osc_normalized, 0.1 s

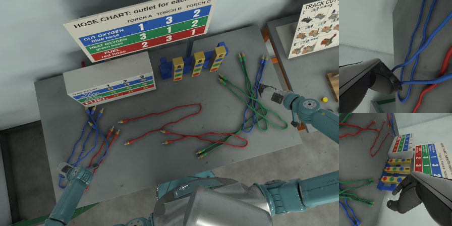R 450 -396 253, 57 -30 -77, 47 89 0, 9, tips 15 29 124, 15 63 125, 6 44 74. L 326 567 38, -31 37 -87, -77 -64 1, 0, tips 13 -39 125, 17 -51 125, 6 -45 63. Base. Camera 264 85 1274, 18 -5 -98, -26 -96 0

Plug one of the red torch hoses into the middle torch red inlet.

[0.000, 0.000, 0.000, 0.000, 0.000, 0.000, 0.80, 0.000, 0.000, 0.000, 0.000, 0.000, 0.000, 0.000, 0.000, 0.000, -0.007, 0.005, -0.015, -0.006, -0.007, 0.043, 1.00, 0.000, 0.000, 0.000, 0.000, 0.000, 0.000, 0.000, 0.000, 0.000, 0.000, 0.000, 0.000]
